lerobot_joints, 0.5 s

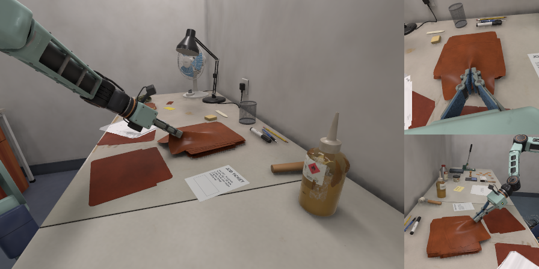R joints -13 85 57 111 -163 43 -82, 307 574 67, 25 73 -64, 95 -32 0, 3. Torso joints 402. Camera 751 92 330, -52 76 -39, 83 55 -5
{"j1.pos": -13.0, "j2.pos": 85.2, "j3.pos": 57.0, "j4.pos": 110.8, "j5.pos": -162.8, "j6.pos": 43.2, "j7.pos": -82.2, "grip.pos": 2, "t1.pos": 401.6}

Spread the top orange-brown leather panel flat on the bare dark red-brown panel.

{"j1.pos": 3.8, "j2.pos": 92.0, "j3.pos": 59.5, "j4.pos": 126.3, "j5.pos": -164.1, "j6.pos": 48.7, "j7.pos": -95.4, "grip.pos": 3, "t1.pos": 402.9}
